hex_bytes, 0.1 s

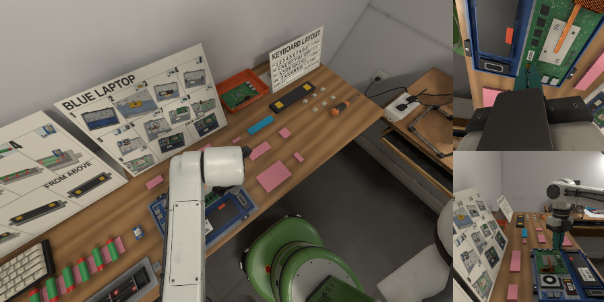R -3 507 84, 0 100 0, -88 0 48, 7. Base. Head -35 68. Camera 568, 0 93 38, 100 0 0

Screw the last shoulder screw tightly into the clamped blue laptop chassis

7FD7F6854800800800FF5800800800800800
